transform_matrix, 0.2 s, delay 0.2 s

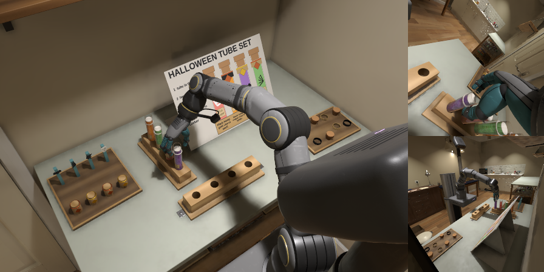R 536 41 152, 0 0 -100, -1 100 0, 43, tips 13 12 104, 20 67 106, 5 67 105. Base. Camera -75 363 960, 55 -38 -74, -57 -82 0
matrix: -1.000 -0.013 0.001 0.536 -0.013 1.000 0.003 0.041 -0.001 0.003 -1.000 0.152; gripper: 0.043; thumb: 0.013 0.012 0.104; index: 0.020 0.067 0.106; middle: 0.005 0.067 0.105
base: 0.000 0.000 0.000

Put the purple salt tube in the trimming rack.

gripper: 0.027; thumb: 0.013 0.019 0.104; index: 0.020 0.057 0.106; middle: 0.005 0.059 0.105
